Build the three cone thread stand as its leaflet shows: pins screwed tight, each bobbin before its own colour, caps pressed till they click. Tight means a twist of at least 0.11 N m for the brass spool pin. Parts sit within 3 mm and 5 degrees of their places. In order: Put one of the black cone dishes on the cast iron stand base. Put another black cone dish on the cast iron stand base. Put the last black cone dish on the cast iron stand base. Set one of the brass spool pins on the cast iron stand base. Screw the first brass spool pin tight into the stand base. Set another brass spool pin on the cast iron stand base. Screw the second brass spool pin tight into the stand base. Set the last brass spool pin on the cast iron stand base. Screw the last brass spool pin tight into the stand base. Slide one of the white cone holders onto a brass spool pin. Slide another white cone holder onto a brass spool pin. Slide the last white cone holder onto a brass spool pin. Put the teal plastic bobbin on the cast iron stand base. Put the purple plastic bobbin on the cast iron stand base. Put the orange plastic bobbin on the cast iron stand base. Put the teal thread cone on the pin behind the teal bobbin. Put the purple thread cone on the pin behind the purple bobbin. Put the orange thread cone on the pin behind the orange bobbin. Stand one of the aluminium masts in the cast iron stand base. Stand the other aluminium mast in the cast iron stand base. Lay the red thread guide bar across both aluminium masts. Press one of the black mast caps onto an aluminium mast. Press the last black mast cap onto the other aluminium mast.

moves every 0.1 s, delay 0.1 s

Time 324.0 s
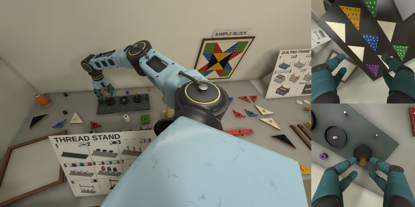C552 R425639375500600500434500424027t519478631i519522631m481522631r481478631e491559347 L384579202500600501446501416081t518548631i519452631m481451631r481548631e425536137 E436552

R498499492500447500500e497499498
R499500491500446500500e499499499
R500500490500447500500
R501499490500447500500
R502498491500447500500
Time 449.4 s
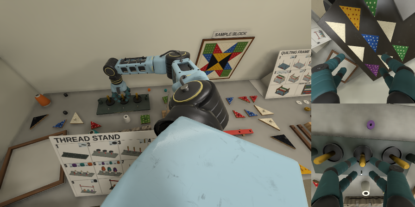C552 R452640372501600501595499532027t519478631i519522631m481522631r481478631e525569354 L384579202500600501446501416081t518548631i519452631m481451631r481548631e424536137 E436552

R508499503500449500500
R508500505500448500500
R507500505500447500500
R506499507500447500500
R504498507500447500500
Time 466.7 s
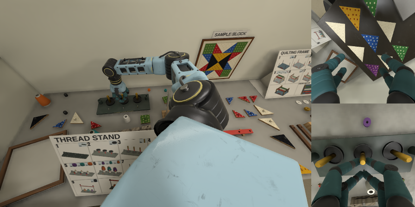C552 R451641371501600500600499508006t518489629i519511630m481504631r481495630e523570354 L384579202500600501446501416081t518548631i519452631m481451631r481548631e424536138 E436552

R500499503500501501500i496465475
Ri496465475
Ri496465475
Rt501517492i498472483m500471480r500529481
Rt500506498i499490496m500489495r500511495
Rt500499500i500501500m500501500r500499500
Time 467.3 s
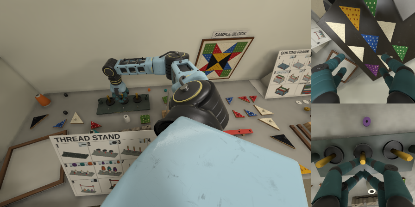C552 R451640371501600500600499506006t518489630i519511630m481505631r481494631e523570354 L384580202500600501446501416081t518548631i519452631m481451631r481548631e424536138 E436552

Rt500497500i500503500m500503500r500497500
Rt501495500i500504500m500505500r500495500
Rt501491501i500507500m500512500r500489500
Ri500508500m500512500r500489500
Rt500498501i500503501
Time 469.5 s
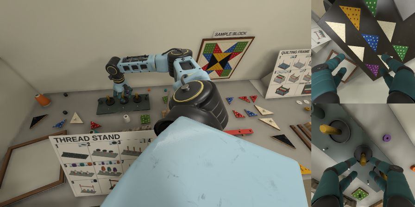C552 R454640374500600501551499586027t518478631i519522631m481522632r481478631e526568354 L384579202500600501446501416081t518548631i519452631m481451631r481548631e424536137 E436552

R503499504500473500500
R502499502500483500500
hold
hold
hold
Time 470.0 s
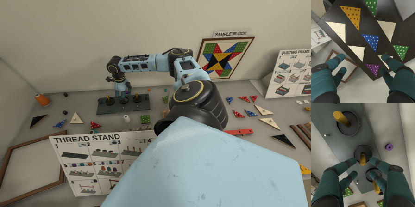C552 R454640375500600501528499596027t518478631i519522631m481522632r481478631e527567355 L384579202500600501446501416081t518548631i519452631m481451631r481548631e424536137 E436552

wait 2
Rt500504500i500495500m500494500r500505500
hold
Rt500504500i500495500m500494500r500505500
Rt500504500i500495500m500494499r500505500
Rt500504500i500495500m500494499r500505500
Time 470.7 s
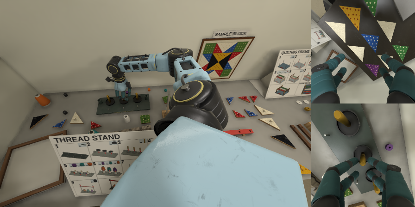C552 R454640375500600501528499596017t518483631i519516631m481516631r481484631e527567355 L384579202500600501446501416081t518548631i519452631m481451631r481548631e424536137 E436552

Rt500504500i500495500m500494500r500505500
Rt500504500i500495500m500495500r500505500
Rt501500500i500499500m500495500r500505500
Rm500495500r500505500
Rt500499500i500500499m500495500r500505500
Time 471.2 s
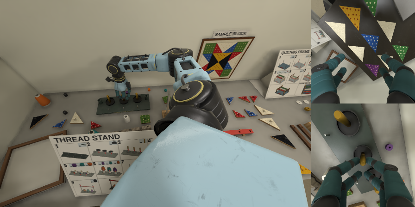C552 R454640375500600501528499596012t519485631i519514632m481508631r481491631e527567355 L384579202500600501446501416081t518548631i519452631m481451631r481548631e424536137 E436552

Rt500501500i500497499m500499500r500501500
Rt500511495i500482492m500486492r500514492
Rt500521490i500469483m500473482r500527482
Rt500526485i500462473m500466473r500535473
hold
Rt500524486
Ri500463474
hold
hold
R500498499
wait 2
R500498499500504501500
R500498498500508501500
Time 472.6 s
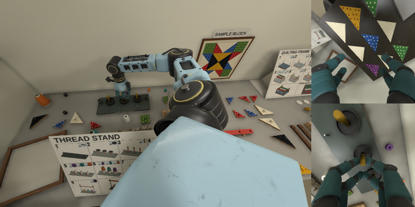C552 R454640375500600501528499596007t519488630i519511631m481504630r481495630e526567354 L384579202500600501446500416081t518548631i519452631m481451631r481548631e424536137 E436552

R500499497500515501500
R499499496500520500500
R499499496500522500500
R499499496500522500500
R499499496500519500500
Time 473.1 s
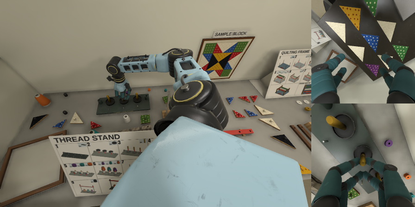C552 R454640374500600501548499588007t518488630i519511631m481504630r481495630e526568354 L384579202500600501446501416081t518548631i519452631m481451631r481548631e424536137 E436552

R499499496500515500500
hold
R500499498500505500500
hold
hold
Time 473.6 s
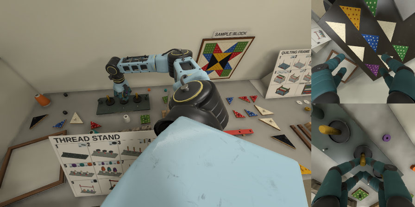C552 R454640374500600501561499579007t517488630i519511631m481504630r481495630e526568354 L384579202500600501446500416081t518548631i519452631m481451631r481548631e424536137 E436552

hold
Rt501518491i500470481m500474482r500526482
Rt500506497i500489495m500490495r500510495
Rt500499500i500501500m500501500r500499500
Rt500497500i500503500m500503500r500497500
Rt501495500i500505500m500505500r500495500
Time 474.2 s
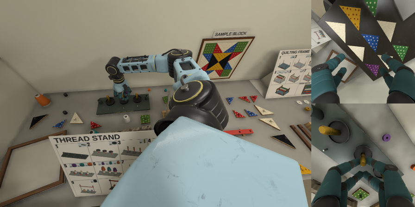C552 R454640374500600501561499579012t517486630i519514631m481507630r481492630e526568354 L384579202500600501446501416081t518548631i519452631m481451631r481548631e424536137 E436552

Rt501492500i500507499m500511500r500490500
Rt501495501i500506500m500511501r500490501
Rt501499501i500503500m500509501r500492501
Rt501498501i500503501m500507501r500493501
Ri500502500
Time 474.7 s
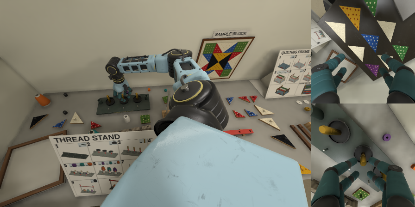C552 R454640374500600501562499579024t518480631i519520631m481519631r481481631e526568354 L384579202500600501446501416081t518548631i519452631m481451631r481548631e424536137 E436552

Rr500497500
Rm500502500
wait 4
R501500499
hold
hold
R501493499i500501500r500499500
R501486499t500499500i500502500m500501500r500498500
R501478496500499500500
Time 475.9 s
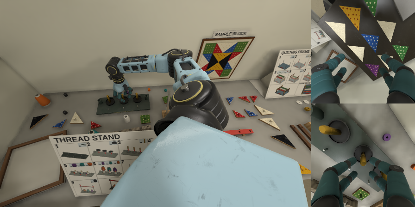C552 R454639374500600501562499579028t519478631i519522631m481522631r481478631e527568354 L384579202500600501446501416081t518548631i519452631m481451631r481548631e424536137 E436552

R502475493500497500500t500498500i500502500m500502500r500498500
R504478487500491500500t500498500m500502500
R505484482500485500500t500497500i500502500m500503500r500498500
R506491477500480500500
R506495473500477500500t500498500i500503500m500503500r500497500
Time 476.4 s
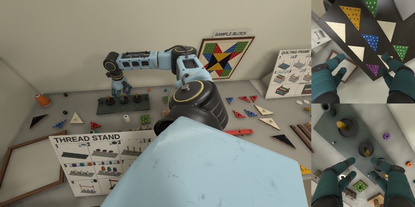C552 R455631369500600501551499586034t519475631i519525631m481525631r481475631e530565355 L384579202500600501446501416081t518548631i519452631m481451631r481548631e424536137 E436552

R506497470500476500500i500502500m500502500r500498500
R506498469500476500500t500498500i500503500m500502500r500497500e506494500
R506498469499476500500
R506499469499476500500t500497500i500502500m500502500r500497500
R506500469499476500500t500498500i500502500m500502500r500498500
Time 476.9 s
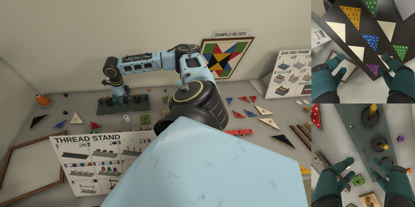C552 R457631358499600501521499598040t519472631i519528631m481528631r481472631e533563355 L384580202500600501446501416081t518548631i519452631m481451631r481548631e424536137 E436552

R506500470500476500500t500498500i500502500m500503500r500498500
R506500471500476500500i500502500
R506502472500476499500t500498500i500502500m500502500r500498500
R506506475499479499500
R505512478499483500500
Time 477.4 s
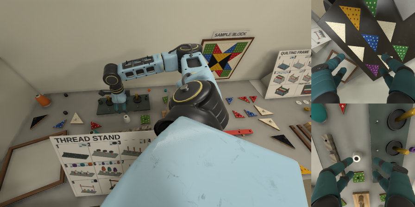C552 R459632347500600502489498599045t519469631i519530631m481530631r481469631e534563355 L384580202500600501446501416081t518548631i519452631m481451631r481548631e424536137 E436552

R503518485499489500500
R502523491
R501523496
R500521498
R501513499
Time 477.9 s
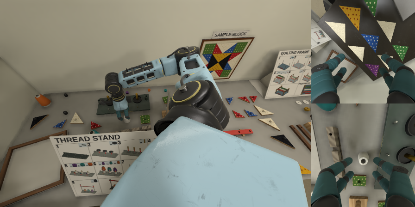C552 R459640343500600501480499598046t519469631i519531631m481531631r481469631e533566354 L384580202500600501446501416081t518548631i519452631m481451631r481548631e424536137 E436552

hold
R501502500
hold
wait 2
R500502499
R500505500
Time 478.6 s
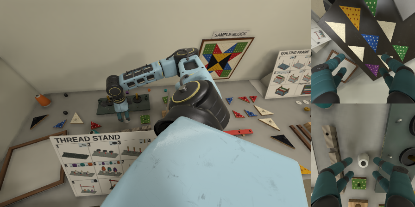C552 R459642343500600501480499598046t519469631i519531631m481531631r481469631e533567354 L384580202500600501446501416081t518548631i519452631m481451631r481548631e424536137 E436552

R500510500
R501514500
R501518500
R502519500t500501500i500499500m500498500r500502500
R502518500m500499500r500501500
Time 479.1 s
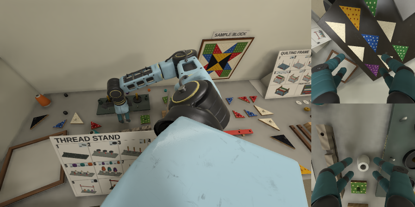C552 R459648343500600501480499598045t519469631i519531631m481530631r481469631e532569354 L384580202500600501446501416081t518548631i519452631m481451631r481548631e424536137 E436552

R501516499
R501512499
R501509500
R501506500
hold
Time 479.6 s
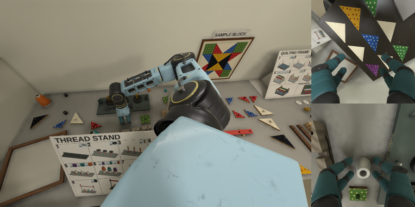C552 R459652343500600501480499598044t519470631i519530631m481530631r481470631e531571353 L384580202500600501446501416081t518548631i519452631m481451631r481548631e424536137 E436552

hold
Rt500505500i500495500m500495500r500505500
R501499499
Rt500505500i500495500m500495500r500505500
Rt500505500i500495500m500495500r500505500
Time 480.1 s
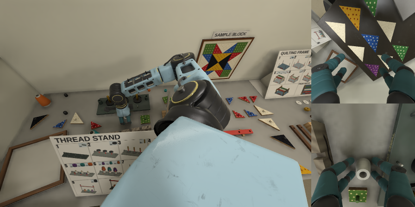C552 R459653343500600501480499598035t519474631i519526631m481526631r481474631e531571353 L384580202500600501446501416081t518548631i519452631m481451631r481548631e424536137 E436552

Rt500505500i500495500m500494500r500505500
Rt500505500i500495500m500494500r500505500
Rt500505500i500495500m500494500r500505500
Rt500505500i500495500m500494500r500505500
Rt500505500i500495500m500495500r500505500
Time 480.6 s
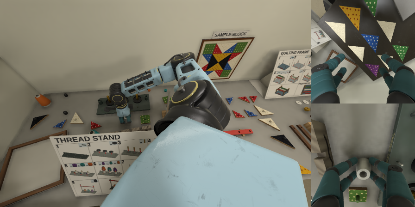C552 R459653343500600501480499598020t519482631i519519631m481517631r481481631e531571353 L384580202500600501446501416081t518548631i519452631m481451631r481548631e424536137 E436552

Rt500505500i500495500m500494500r500505500
Rt500505500i500495500m500494500r500505500
Rt500499500i500495500m500500499r500505500
Rt500499500i500499500r500505500
Rt500505498i500495498m500492497r500505498
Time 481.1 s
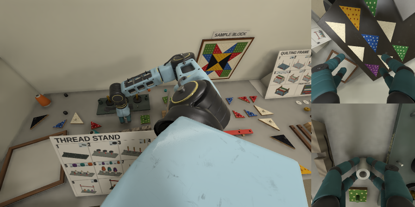C552 R459653343499600501480499598014t519484631i519514632m481515631r481487632e531571353 L384580202500600501446501416081t518548631i519452631m481451631r481548631e424536137 E436552

Rt500512495i500487494m500483493r500512494
Rt500516493i500479490m500476489r500520490
Ri500478489m500477489r500521489
Rt499514494i500480490r500519490
Rm500479490r500518491
hold
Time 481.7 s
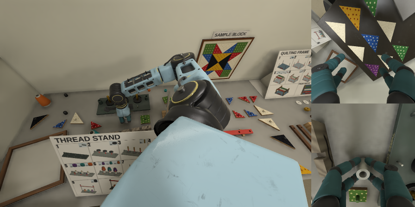C552 R459653343500600501480499598007t519488630i519511630m481510630r481490630e531571353 L384580202500600501446501416081t518548631i519452631m481451631r481548631e424536137 E436552

hold
R501497500
R501494500
R500489499
R500485499
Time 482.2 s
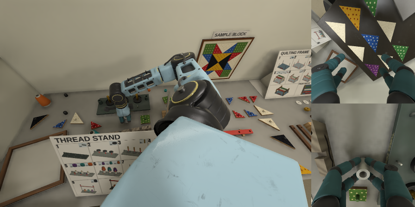C552 R459652343500600501480499598006t519488630i519511630m481510630r481490630e531571353 L384580202500600501446501416081t518548631i519452631m481451631r481548631e424536137 E436552

R500482499
R501482499
R501483499
R501484499
R501487500
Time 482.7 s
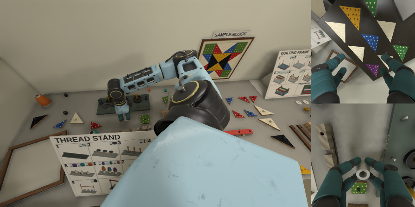C552 R459645343499600501480499598006t519488630i519511630m481510630r481490630e532568354 L384580202500600501446501416081t518548631i519452631m481451631r481548631e424536137 E436552

R501491500
R500495500
hold
hold
hold
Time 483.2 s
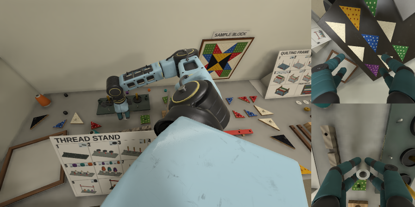C552 R459643343499600501480499598006t519488630i519511630m481510630r481490630e533568354 L384580202500600501446501416081t518548631i519452631m481451631r481548631e424536137 E436552

R499493501
R497487504
R494477508
R492471511
R488470515500496500500e492492503
R486474516500492500500
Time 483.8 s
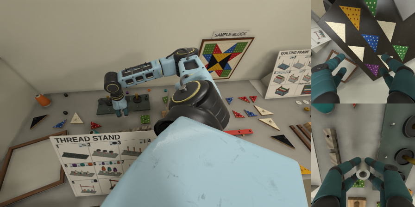C552 R457636345499600501480499598006t519488630i519511630m481510630r481490630e532566355 L384580202500600501446501416081t518548631i519452631m481451631r481548631e424536137 E436552

R484480518500486500500
R483486518500481500500
R483491518500478500500
R482494518501476500500
R481495518501476500500
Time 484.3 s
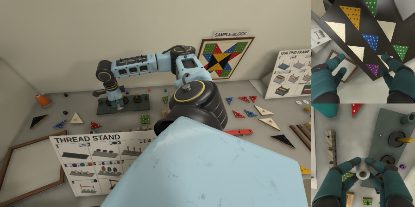C552 R450630352500600500460500591006t520489630i519511630m481510630r481490630e526565355 L384580202500600501446501416081t518548631i519452631m481451631r481548631e424536137 E436552

R480496518501475501500
R480497518500475501500
R480497519500475501500
R481497519501476500500t498513495i501481491m501480490r501518491
R481496519501476500500i501481490m501480490r501518491
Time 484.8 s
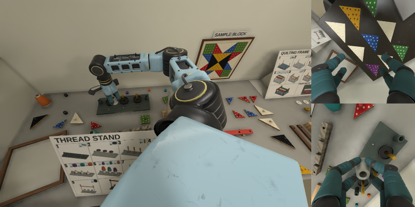C552 R442628359499600500432500573006t520489630i519511630m481510630r481490630e518567354 L384580202500600501446501416081t518548631i519452631m481451631r481548631e424536137 E436552

R481495519501476500500i501481491m501480490r501518491
R481496519500475501500i501481490m501480489r501518490
R481496519500475501500i501481490m501480489r501518490
R482497518501476501500i501481490m501480489r501518490
R484497516501477501500i501481490m501480490r501518491
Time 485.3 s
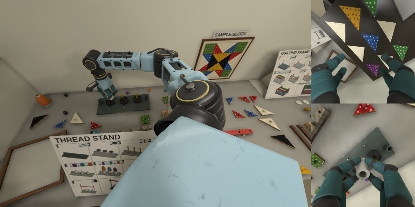C552 R434627366499600499412500547006t519488630i519511630m481510630r481490630e510568352 L384580202500600501446501416081t518548631i519452631m481451631r481548631e424536137 E436552

R486499514501478500500i501481490m501480490r501518491
R488504513501483500500i501481490m501480490r501518491
R490510511501488500500i501481490m501480490r501518491
R494515507i501481490m501480490r501518491
R497515503i501481490m501480490r501518491
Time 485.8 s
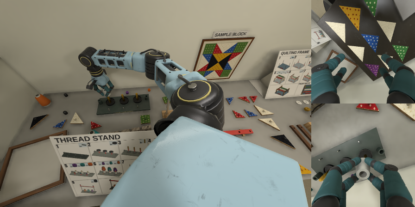C552 R429629372500600500403500524006t519488630i519511630m481510630r481490630e503568350 L384580202500600501446501416081t518548631i519452631m481451631r481548631e424536137 E436552

R500511500i501481490m501480490r501518491
Ri502481490m502480490r502518491
Ri502481490m502480490r502518491
Ri502481490m502480490r502518491
Ri502481490m502480490r502518491
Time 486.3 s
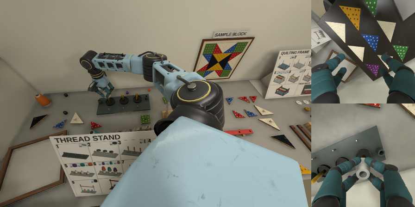C552 R428632372499600500403499523006t519488630i519511630m481510630r481490630e502569350 L384580202500600501446501416081t518548631i519452631m481451631r481548631e424536137 E436552

Ri502481490m502480490r502518491
Ri502481490m502480490r502518491
R501500500i502481490m502480490r502518491
R501500501i502481490m502480490r502518491
R500501502i502481490m502480490r502518491
R499501502i502481490m502480490r502518491
R499502501i502481490m502480490r502518491
R500503500i502481490m502480490r502518491
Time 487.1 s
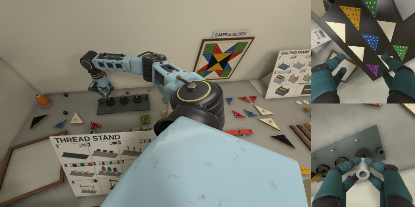C552 R428633373499600500403499523006t519488630i519511630m481510630r481490630e501569349 L384580202500600501446501416081t518548631i519452631m481451631r481548631e424536137 E436552

R501504500i502481490m502480490r502518491
R501505500i502481490m502480490r502518491
R501504500i502481490m502480490r502518491
R500504500i502481490m502480490r502518491
Ri502481490m502480490r502518491
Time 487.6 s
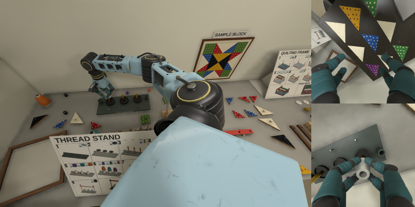C552 R427635373499600500403499523006t519488630i519511630m481510630r481490630e501570349 L384580202500600501446501416081t518548631i519452631m481451631r481548631e424536137 E436552

R501502499i502481490m502480490r502518491
Ri502481490m502480490r502518491
Ri502481490m502480490r502518491
Ri502481490m502480490r502518491
Ri502481490m502480490r502518491
Ri502481490m502480490r502518491
Ri502481490m502480490r502518491
